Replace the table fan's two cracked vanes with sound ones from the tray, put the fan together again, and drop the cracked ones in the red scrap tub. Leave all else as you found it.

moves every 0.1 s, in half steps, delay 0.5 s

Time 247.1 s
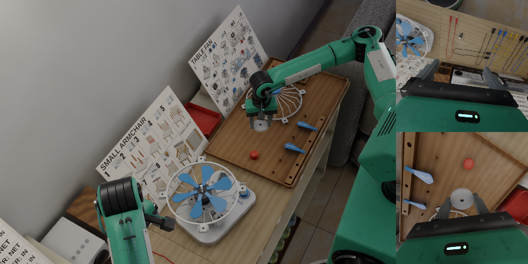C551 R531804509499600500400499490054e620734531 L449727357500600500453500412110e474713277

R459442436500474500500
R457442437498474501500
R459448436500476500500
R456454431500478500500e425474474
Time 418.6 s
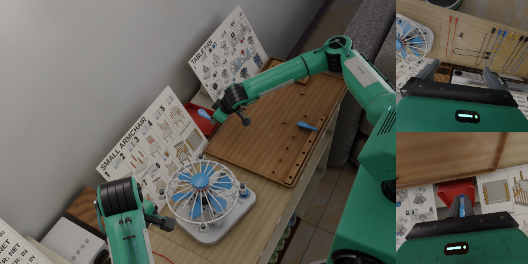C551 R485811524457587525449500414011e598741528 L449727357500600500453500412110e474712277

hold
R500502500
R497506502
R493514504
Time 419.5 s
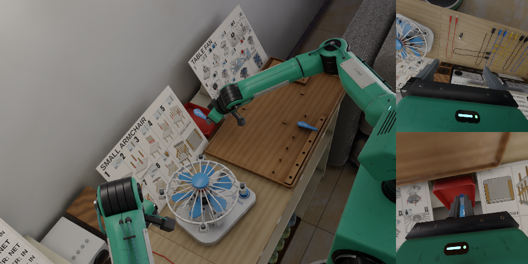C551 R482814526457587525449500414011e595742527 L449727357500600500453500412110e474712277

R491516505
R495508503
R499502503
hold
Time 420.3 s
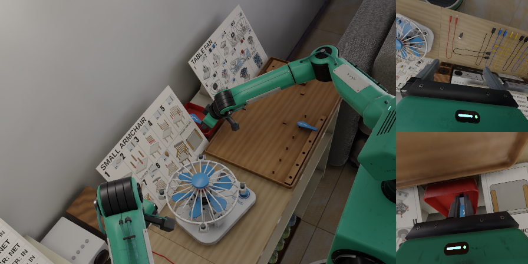C551 R476823529457587525449500414011e589747525 L449727357500600500453500412110e474712277

hold
hold
hold
hold
hold
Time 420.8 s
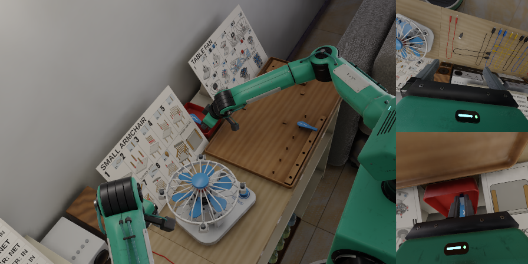C551 R477823529457587525449500414021e589747525 L449727357500600500453500412110e474712277

hold
hold
hold
hold
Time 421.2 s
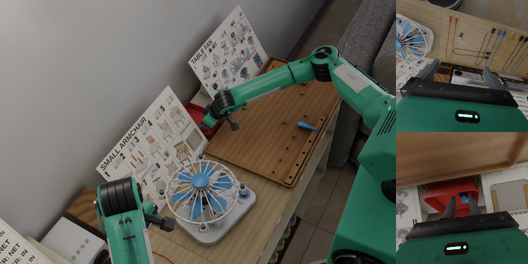C551 R476823529457587525449500414030e589747525 L449727357500600500453500412110e474712277

hold
R507490496
R514480492500500500503
R523462487
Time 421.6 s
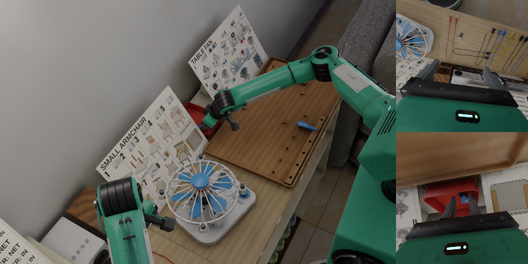C551 R476823529457587525449500414030e589747525 L449727357500600500453500412110e474712277

R531450485500500500496
R546442483497500499500
R562444483495500496500
R581456488495502491500
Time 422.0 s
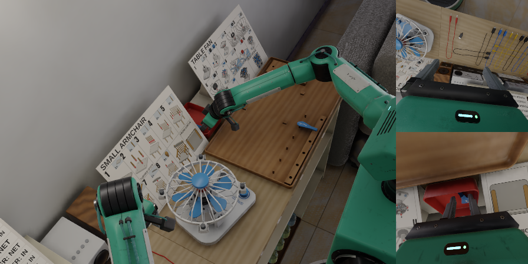C551 R477822529457587525449500414030e590746525 L449727357500600500453500412110e474712277

R599472492492502486500e565474513
R609482498490502483500
R610486499488504484503
R610488499488504484500
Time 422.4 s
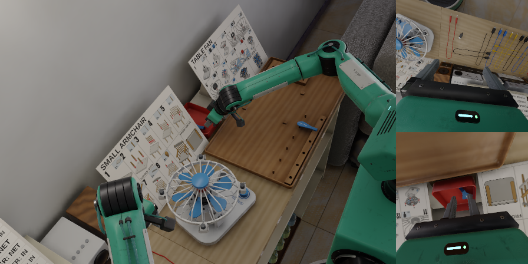C551 R485812526457587524449499414027e600741529 L449727357500600500453500412110e474712277

R610490499489504481494
R611490497489504481500
R610492495490502483500
R609496493491502484500e577488490
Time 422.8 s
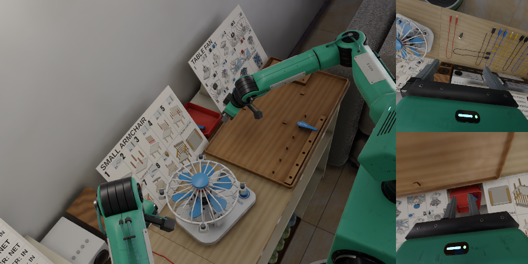C551 R505806524466592520448499415027e616736531 L449727357500600500453500412110e474713277

R609500489490504487500
R608506487490504487500
R609510486492504486500
R607508485493504488500
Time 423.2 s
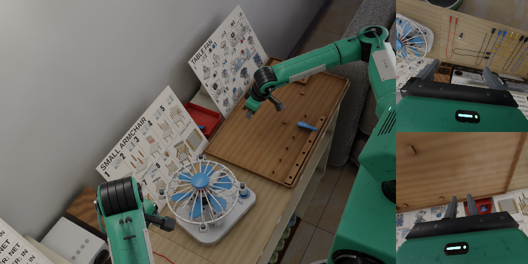C551 R528804524478597514445499416024e633734530 L449727357500600500453500412110e474713277

R607510485491504489500
R605510486492504491500
R600510489494504490500
R588514489494504490500
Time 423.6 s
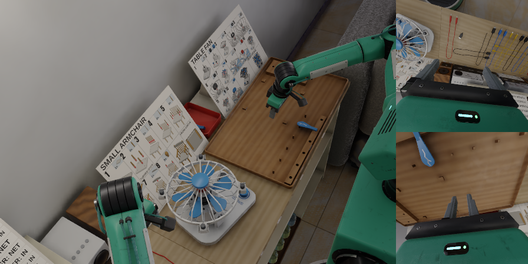C551 R551805522487599508443499418024e651732527 L449727357500600500453500412110e474712277

R570518490493502492500
R546528492497502495500e526502485
R523536496
R509540500
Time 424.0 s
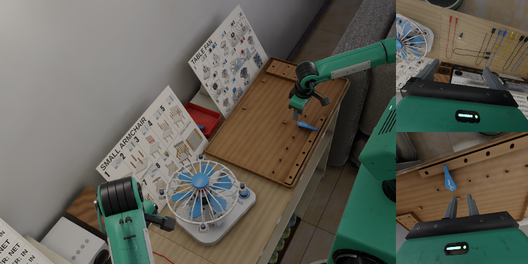C551 R573807519495600503441499419024e669731519 L449727357500600500453500412110e474712277

R503536501
R502526499
R501514497
R501506497
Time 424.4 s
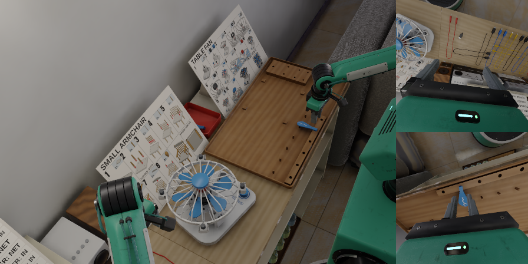C551 R586812517499600500439500420024e675730515 L449727357500600500453500412110e474713277

hold
hold
hold
R502500499
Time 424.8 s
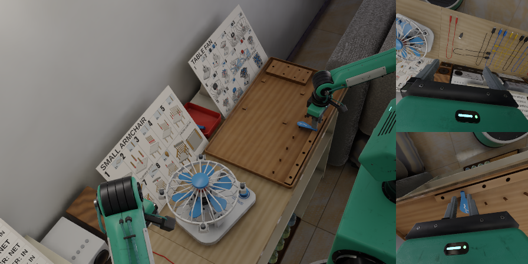C551 R586819518500600500439500421024e674730516 L449727357500600500453500412110e474713277

R502504499
R499512498500498500500
R499516498
R501518497
R501516497
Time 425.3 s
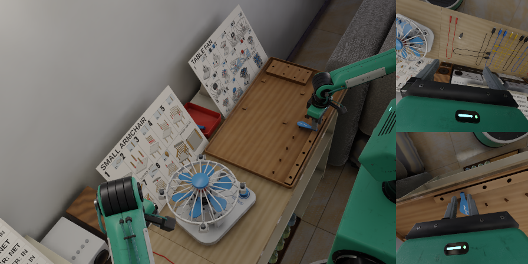C551 R586820518500600500439500420024e673731516 L449727357500600500453500412110e474713277

R499512498
R500508500
hold
hold
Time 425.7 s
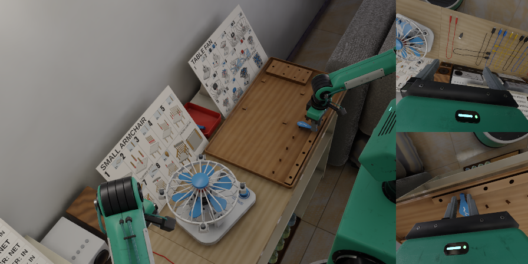C551 R586823518500600500440500420024e672731517 L449727357500600500453500412110e474713277

hold
R503498498500500500496
hold
R501498497
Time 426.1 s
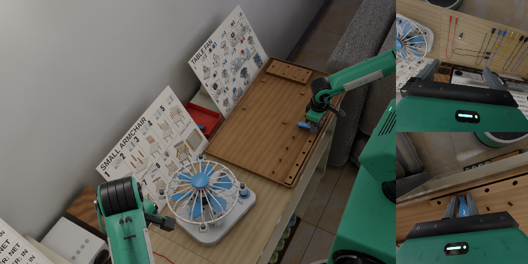C551 R586826518500600500440500420024e671731518 L449727357500600500453500412110e474713277

hold
R501498497500500500494
hold
R502498499500500500495
hold
R502498499500500500496
